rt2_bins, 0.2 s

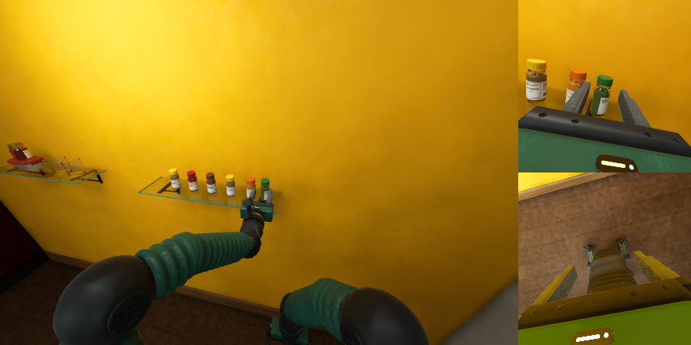R 380 -22 981, 0 0 -100, 0 -100 0, 110. L 701 129 1391, 100 3 0, 3 -100 0, 55. Base. Head 12 28. Camera 123 20 1795, 86 18 -47, 21 -98 0

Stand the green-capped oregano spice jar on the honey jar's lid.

0 128 128 128 128 128 128 0 137 127 113 128 128 130 126 128 128 128 128 128
